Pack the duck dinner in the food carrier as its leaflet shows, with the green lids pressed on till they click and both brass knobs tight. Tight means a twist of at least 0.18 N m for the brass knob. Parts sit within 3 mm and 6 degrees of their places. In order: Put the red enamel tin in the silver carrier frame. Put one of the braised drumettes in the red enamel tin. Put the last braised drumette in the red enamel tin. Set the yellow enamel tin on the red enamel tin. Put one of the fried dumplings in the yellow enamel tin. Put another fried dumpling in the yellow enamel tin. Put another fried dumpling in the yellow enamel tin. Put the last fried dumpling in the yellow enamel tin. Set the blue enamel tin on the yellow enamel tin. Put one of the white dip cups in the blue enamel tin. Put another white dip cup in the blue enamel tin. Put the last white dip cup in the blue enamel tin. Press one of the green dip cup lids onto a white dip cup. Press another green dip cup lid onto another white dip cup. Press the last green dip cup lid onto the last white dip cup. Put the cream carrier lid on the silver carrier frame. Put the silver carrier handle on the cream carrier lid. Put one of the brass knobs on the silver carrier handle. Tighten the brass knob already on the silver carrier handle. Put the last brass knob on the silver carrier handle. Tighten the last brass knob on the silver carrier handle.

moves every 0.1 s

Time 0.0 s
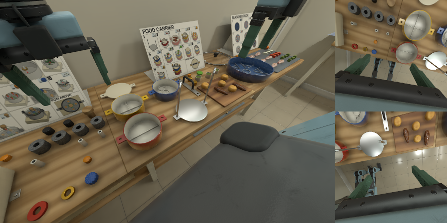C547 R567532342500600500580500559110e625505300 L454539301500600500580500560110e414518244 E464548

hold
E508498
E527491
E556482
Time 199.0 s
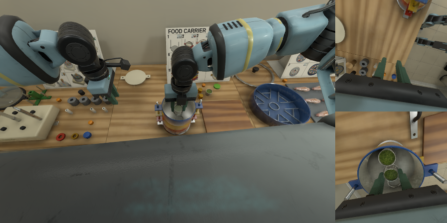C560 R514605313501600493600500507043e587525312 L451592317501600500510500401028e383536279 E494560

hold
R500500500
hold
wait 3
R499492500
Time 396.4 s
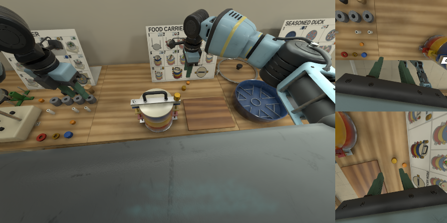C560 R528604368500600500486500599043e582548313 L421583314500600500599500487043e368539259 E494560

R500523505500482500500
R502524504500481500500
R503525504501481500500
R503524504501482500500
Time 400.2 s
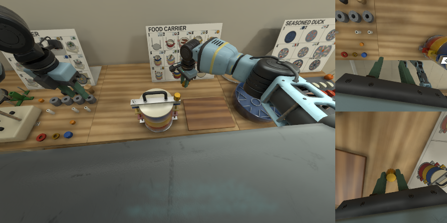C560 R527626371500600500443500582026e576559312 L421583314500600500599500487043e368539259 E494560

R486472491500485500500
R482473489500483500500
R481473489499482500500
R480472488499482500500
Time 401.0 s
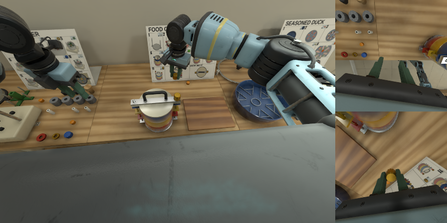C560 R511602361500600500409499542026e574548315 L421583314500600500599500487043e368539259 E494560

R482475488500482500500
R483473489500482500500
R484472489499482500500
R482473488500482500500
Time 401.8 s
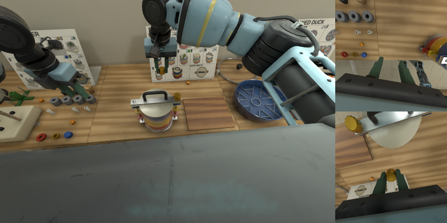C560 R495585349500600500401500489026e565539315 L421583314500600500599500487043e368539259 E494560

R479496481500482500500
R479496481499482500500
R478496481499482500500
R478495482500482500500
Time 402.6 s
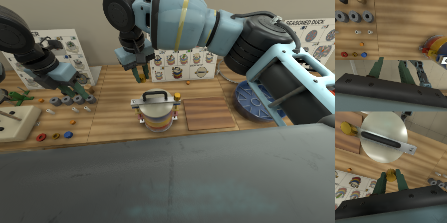C560 R476581333500600500421500439026e551536314 L421583314500600500599500487043e368539259 E494560

R481497478500482501500
R484500473500484500500e490497497
R488502469500486500500
R492505470500487500500
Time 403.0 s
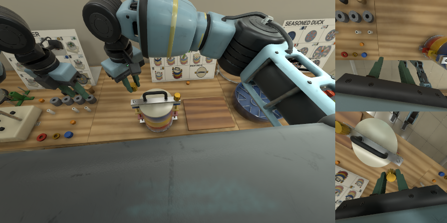C560 R471581323500600500435500424026e547536313 L421583314500600500599500487043e368539259 E494560

R496508475499489500500
R497510484499494500500
R498510492
R499507498
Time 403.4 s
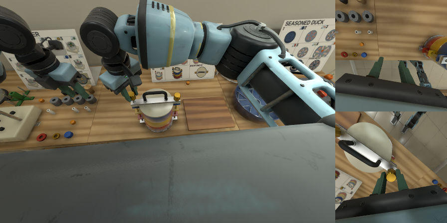C560 R469586315500600499443499418026e546539313 L421584314500600500599500487043e368539259 E494560

hold
R500500500
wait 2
R500500500
R500501500
R500502499
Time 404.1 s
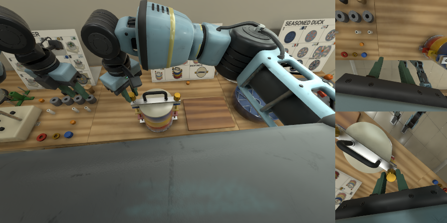C560 R469586315500600499443499418026e546539313 L421584314500600500599500487043e368539259 E494560

R500503499
hold
hold
hold
R499500500
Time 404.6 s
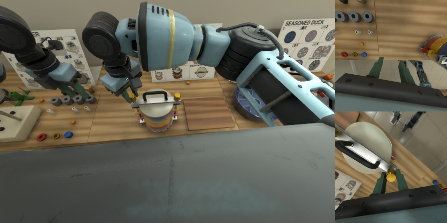C560 R469587315500600499443499418026e546540313 L421584314500600500599500487043e368539259 E494560

R499501500
R500502500
R500502500
R500503499
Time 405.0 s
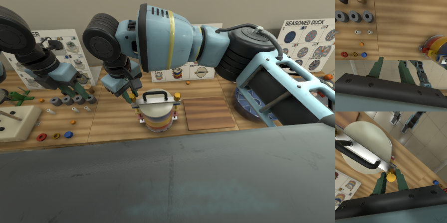C560 R469588315500600499443499418026e546540313 L421584314500600500599500487043e368539259 E494560

R500503499
R500504500
R499503500
R499503500
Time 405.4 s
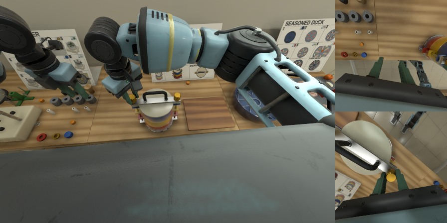C560 R469589315500600499443499418026e546541313 L421584314500600500599500487043e368539259 E494560

R499503500
R499503500
R499503500
hold
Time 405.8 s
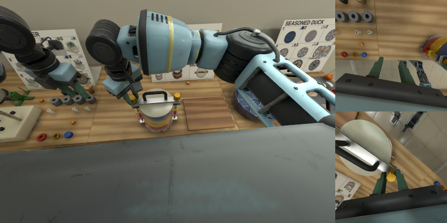C560 R469590315500600499443499418026e546542313 L421583314500600500599500487043e368539259 E494560

R499502500
R499502500
R499502500
R499500500
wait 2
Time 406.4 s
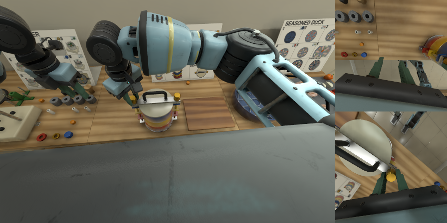C560 R469591315500600499443499418026e546542313 L421584314500600500599500487043e368539259 E494560

hold
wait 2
R499500500500503500500
R499501500500508500500
R499501500500515500500
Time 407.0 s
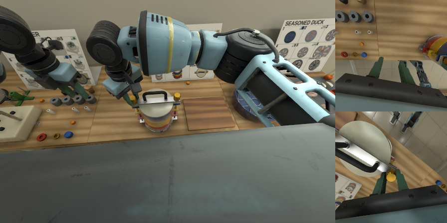C560 R469591315500600499441500420026e546542313 L421583314500600500599500487043e368539259 E494560

R499502500500522500500
R499502500500527500500
R499502500500530500500
R499501500500532500500
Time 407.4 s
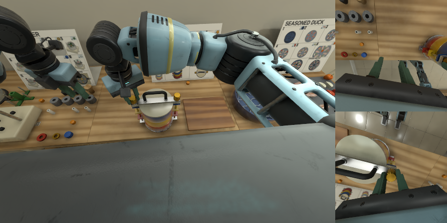C560 R469591315500600499414500449026e546543313 L421584314500600500599500487043e368539259 E494560

R499501500500533500500
R499501500500533500500
R499501500500533500500
R499501500500533500500
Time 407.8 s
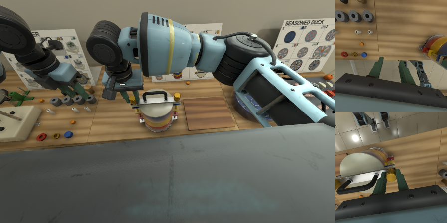C560 R469591315500600500400500495026e546544313 L421584314500600500599500487043e368539259 E494560

R499501500500533500500
R499502500500533500500
R499502500500534500500
R499501500500534500500
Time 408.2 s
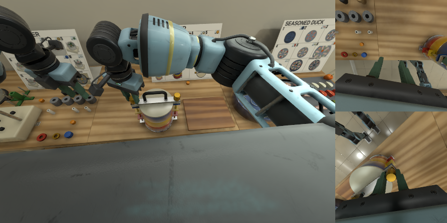C560 R469591315499600500409500542026e545545313 L421583314500600500599500487043e368539259 E494560

R499501500500533500500
R499501500500533500500
R499501500500533500500
R499501500500533500500
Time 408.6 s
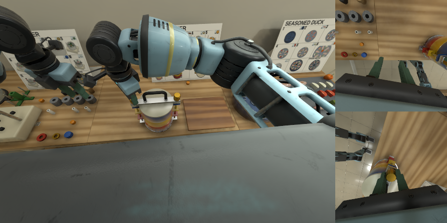C560 R469591315499600500440500580026e545547312 L421583314500600500599500487043e368539259 E494560

R499502500500533500500
R499501500500533500500
R499501500500534500500
R499501500500533500500
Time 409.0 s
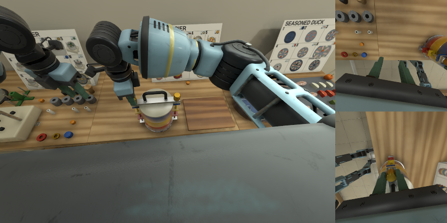C560 R469591315500600500484499599026e545548312 L421583314500600500599500487043e368539259 E494560

R499502500500533500500
R499501500500533500500
R499501500500533500500
R499502500500534500500
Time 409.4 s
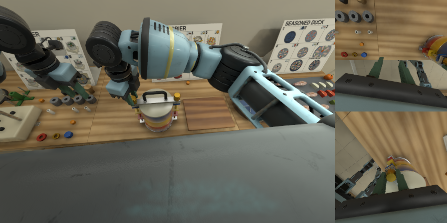C560 R469591315500600501532499595026e544550312 L421583314500600500599500487043e368539259 E494560

R499501500500534500500
R499501500500533500500
R499501500500533500500
R499502500500533500500
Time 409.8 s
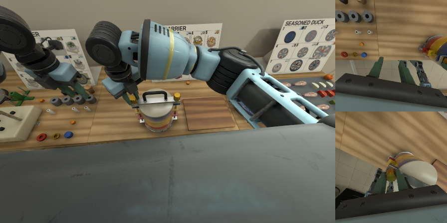C560 R469591315500600501573499568026e544552311 L421583314500600500599500487043e368539259 E494560

R499501500500533500500
R499501500500533500500
R499501500500534500500
R499502500500534500500
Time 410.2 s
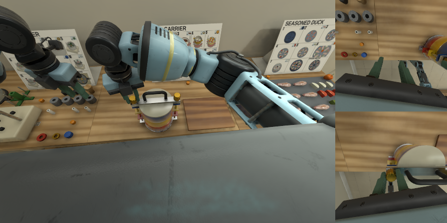C560 R469591315500600500595499532026e543554311 L421583314500600500599500487043e368539259 E494560

R499501500500533500500
R499501500500533500500
R499501500500533500500
R499502500500533500500
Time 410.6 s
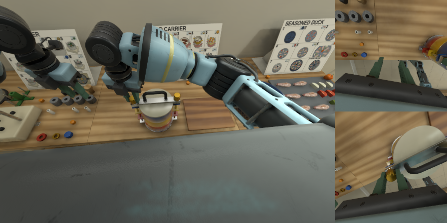C560 R469591315501600500598499478026e542557310 L421583314500600500599500487043e368539259 E494560

R499501500500533501500
R499501500500534501500
R499502500500534500500
R499501500500532500500
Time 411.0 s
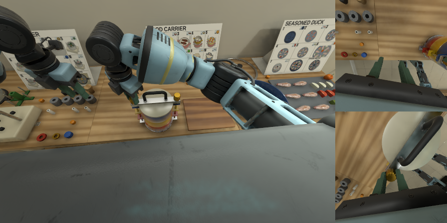C560 R469591315501600500575500434026e542560309 L421583314500600500599500487043e368539259 E494560

R499501500500529500500
R499501500500524500500
R499502500500519500500
R499502500500512500500
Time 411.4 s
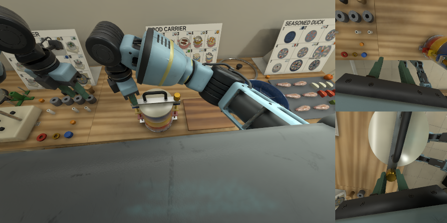C560 R469591315501600500548500412026e541562308 L421583314500600500599500487043e368539259 E494560

R499502500500506500500
hold
hold
hold
R500500500500500500514
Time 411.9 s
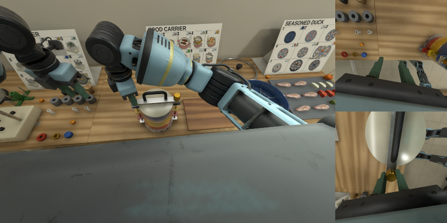C560 R469591315501600500543500410026e541562308 L421583314500600500599500487043e368539259 E494560

R499501500500500500508
Re502496502
R500501500
R501500500500499501500
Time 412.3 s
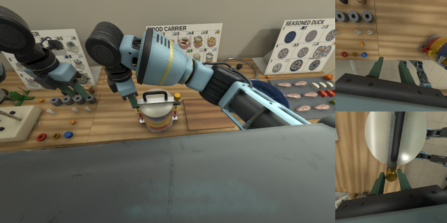C560 R469591315501600500543500410034e541561308 L421583314500600500599500487043e368539259 E494560

R500499500500490501500e505489504
R500499500500479500500e507476508
R500500500500466500500e509463510
R501501500500456500500e508468507
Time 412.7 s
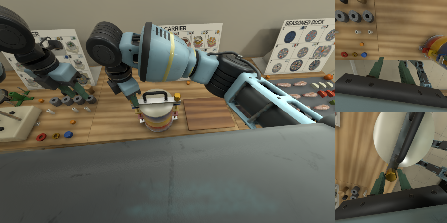C560 R469591315500600500562500421034e544552311 L421583314500600500599500487043e368539259 E494560

R501499501500452500500e504482503
R500500500499451500500e501494501
R500500500499450500500e500497501
R500499500500450500500e501496501
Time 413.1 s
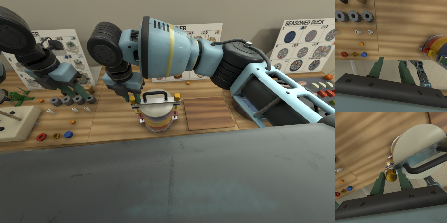C560 R469591315500600500600500491034e545547312 L421584314500600500599500487043e368539259 E494560

R500500500500450500500e501496500
R500500500500450500500
R500500500500450500500
R500501500500450500500
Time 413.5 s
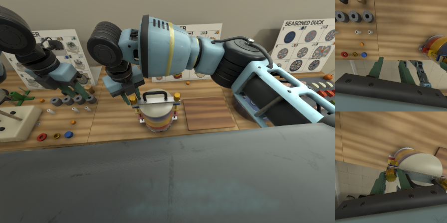C560 R469591315500600500579500561034e545546312 L421584315500600500599500487043e368539259 E494560

R500501500500450500500
R500500500500450500500e500495501
R500500500500450500500e500494501
R500500500500450500500
